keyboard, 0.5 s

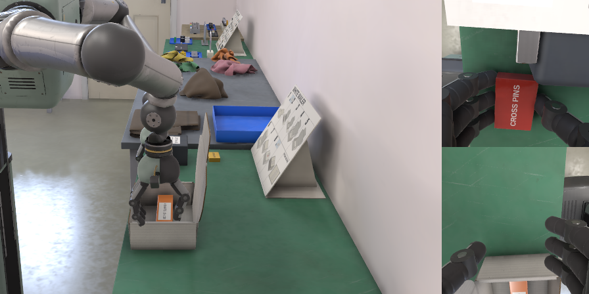R -116 590 1145, 1 100 0, -100 1 -8, 61, tips 0 -40 144, 23 38 146, 0 39 147, -23 38 146. L -199 741 1788, 0 100 0, 100 0 5, 35, tips 0 26 145, 23 -26 146, 0 -26 146, -23 -26 146. Base. Camera 758, 1 35 94, 100 -4 0

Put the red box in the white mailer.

L> r25 x16 thumb 0 -3 -3 index 0 3 -1 middle 0 3 -1 ring 0 3 -1
